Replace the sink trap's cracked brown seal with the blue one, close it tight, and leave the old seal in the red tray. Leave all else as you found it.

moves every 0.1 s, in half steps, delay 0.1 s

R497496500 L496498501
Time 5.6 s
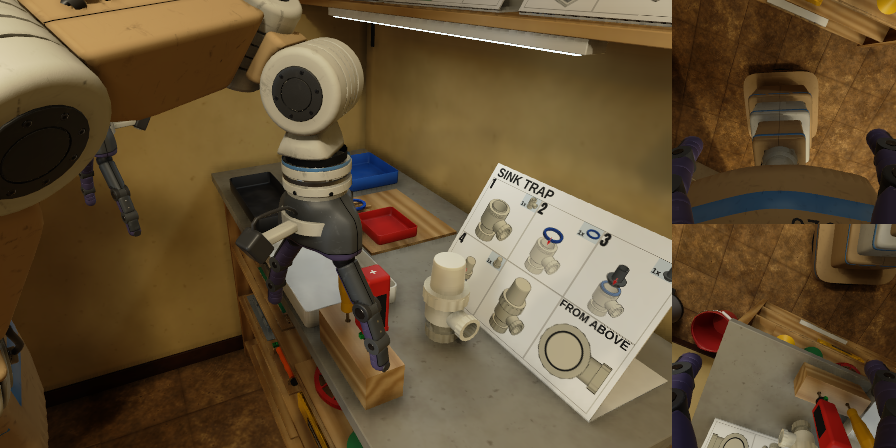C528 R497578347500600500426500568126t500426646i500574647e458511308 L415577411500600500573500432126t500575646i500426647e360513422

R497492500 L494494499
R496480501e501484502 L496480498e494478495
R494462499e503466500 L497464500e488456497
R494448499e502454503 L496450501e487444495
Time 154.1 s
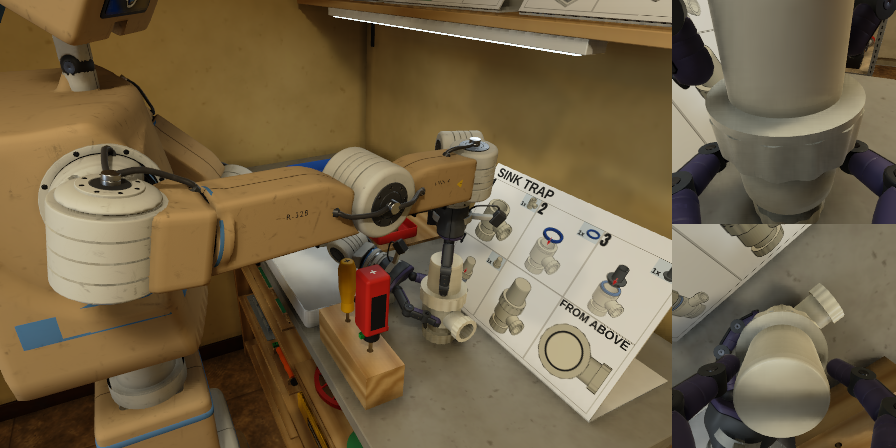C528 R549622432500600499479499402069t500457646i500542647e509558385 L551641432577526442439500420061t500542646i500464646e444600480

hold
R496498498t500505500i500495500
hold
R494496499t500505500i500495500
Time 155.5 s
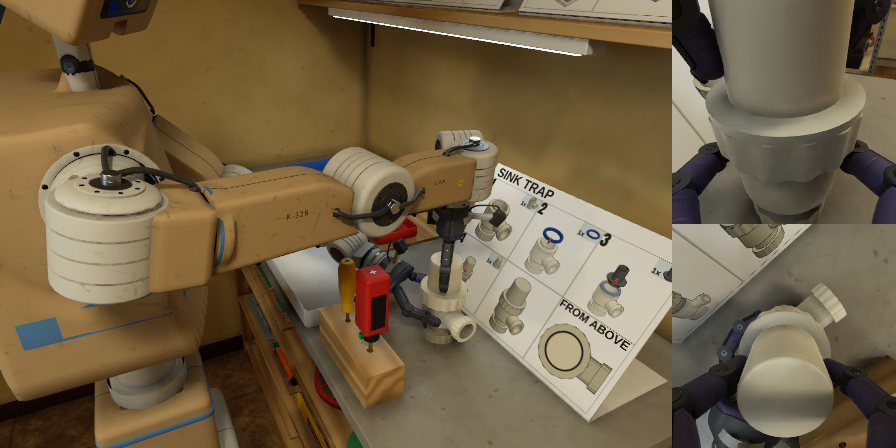C528 R550622432500600500465500406053t500466646i500535646e509559385 L551641432577526442439500420061t500542646i500464646e444600480

R493498497500580500500
R493496497500590500500
R495496496500592500500e494524502
R495498496499594498500e496514501
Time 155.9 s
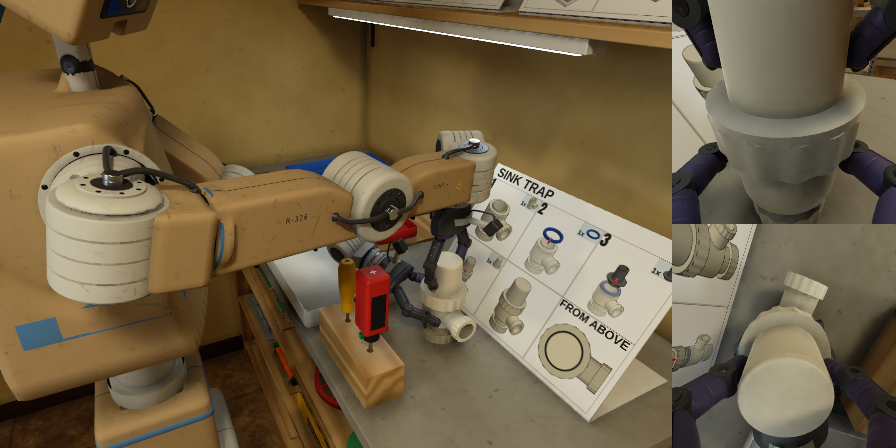C528 R550622432500600500419499442053t500466646i500535646e508562385 L551641432577526442439500420061t500542646i500464646e445600480

R493496497499596498500
R493496497499596498500e500496500
R493496497502596499500e502498499
R495496496502596499500e503494498
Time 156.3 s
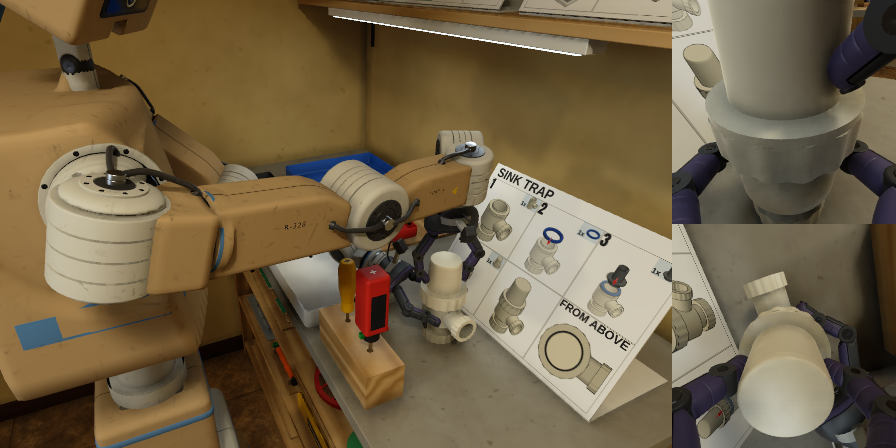C528 R550622433500600499400500508053t500466646i500535646e508563385 L551641432577526442439500420061t500542646i500464646e445600480

R495498496500594500500
R495496496500596500500e502494499
R493496497499596498500
R495496496499596498500e500498500
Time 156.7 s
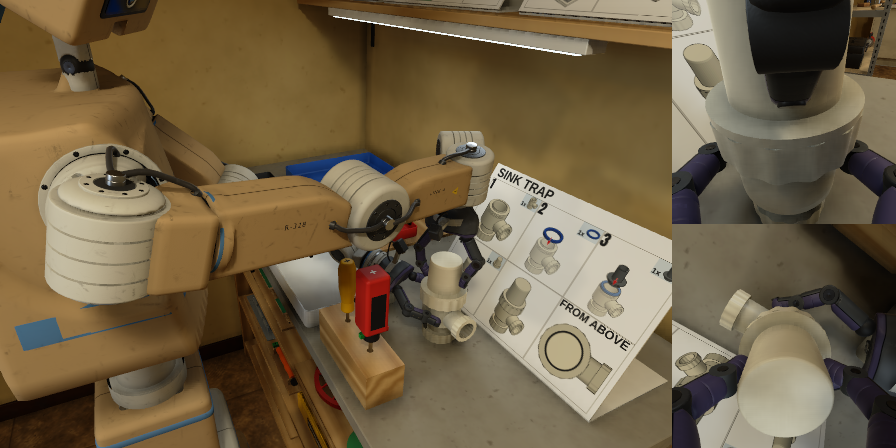C528 R550622432500600500428500570053t500466646i500535646e507563385 L551641432577526442439500420061t500542646i500464646e445600480

R495496496502596499500e502498499
R495496496502594499500e503494498
R493496497500594500500e500498500
R493496497499596498500e500496500
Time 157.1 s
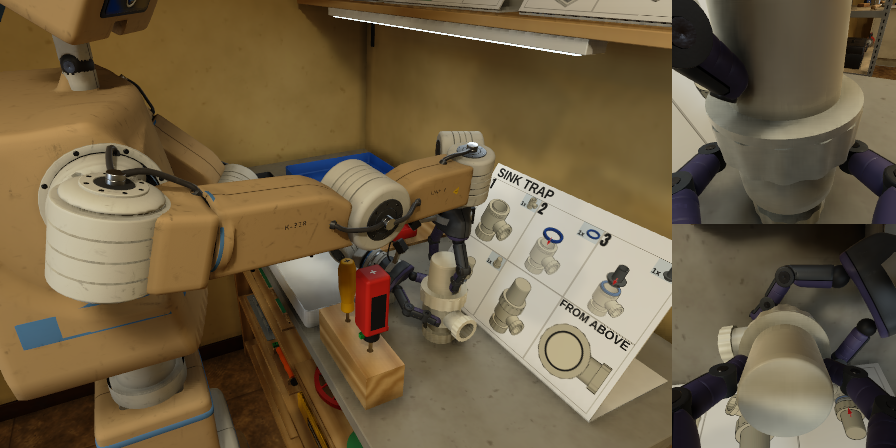C528 R550622432500600500490500600053t500466646i500535646e508563385 L551641432577526441439500420061t500541646i500464646e445600480

R495498496499596498500e500498500
R495498496500596500500e500500500
R495498496500594500500e500498500
R495498496500596500500e500500500
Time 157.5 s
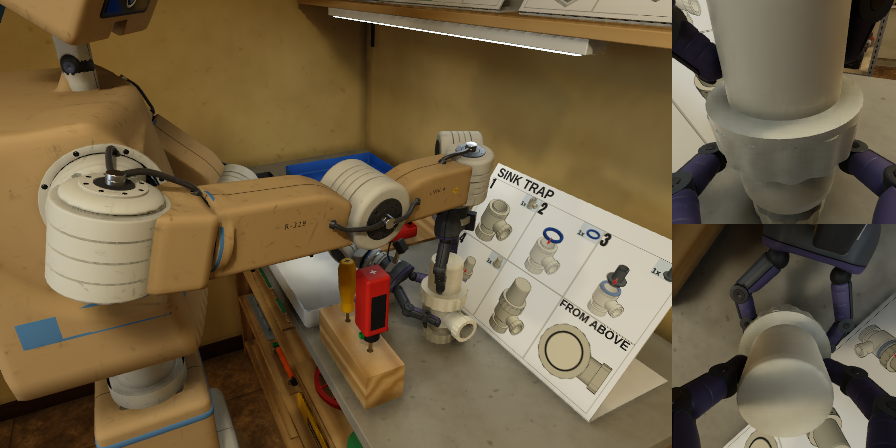C528 R549622432500600499556501583053t500466646i500535646e507563385 L551641432577526441439500420061t500541646i500463646e445600479

R495498496500596497500e502498499
R494498495500588497500
R495498496500574500500e500500500
R495498496500562500500e502494499
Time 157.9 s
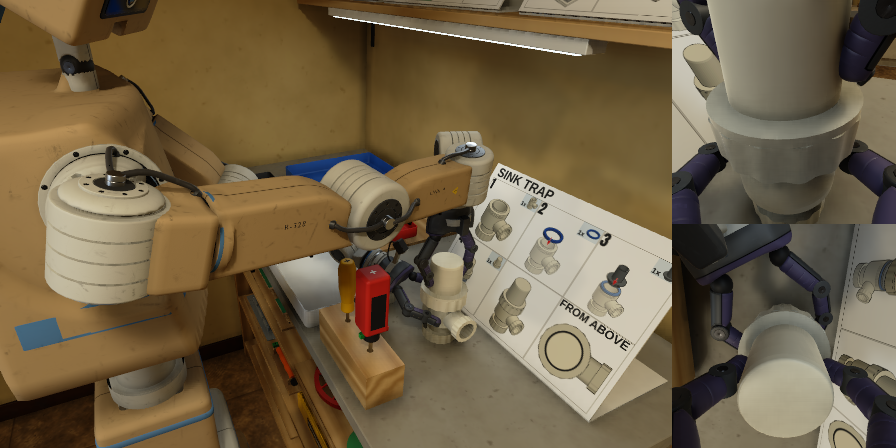C528 R549622432501600499595500532053t500466646i500535646e507563385 L551641432577526441439500420061t500542646i500464646e445600480

R495498496500548500500
R495498496500534500500
R495498496500522500500
R495498496502512499500
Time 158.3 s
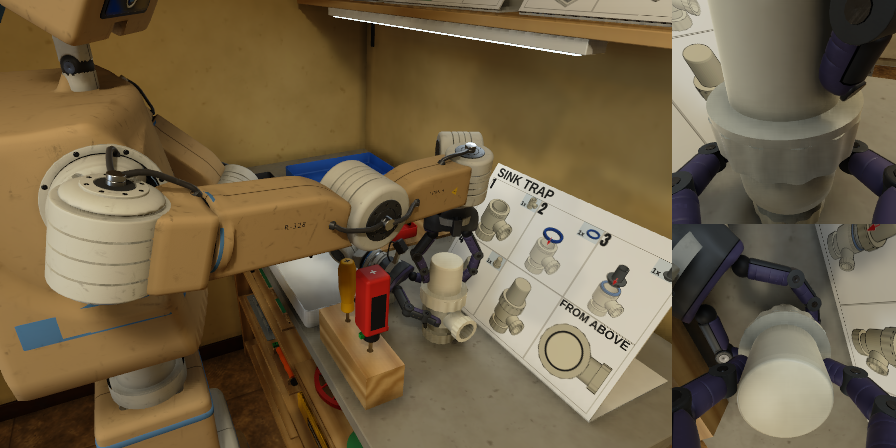C528 R549622433500600499600500500053t500466646i500535646e507564385 L551641432577526441439500420061t500541646i500464646e445600480

hold
hold
hold
R495498496500514500500e503490500
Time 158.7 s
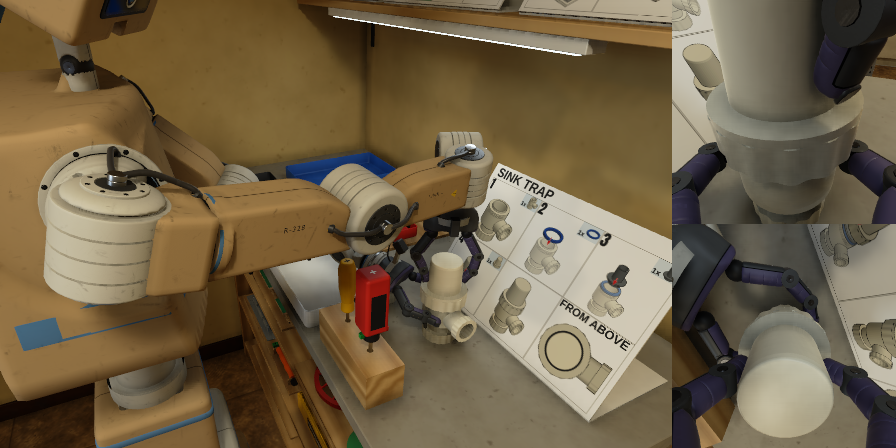C528 R549622433500600500600500497053t500466646i500535646e507564385 L551641432577526441439500420061t500541646i500464646e445600480

R495498496500528500500e504486499
R495498496500536500500
R495498496500534500500
R495498496500520500500
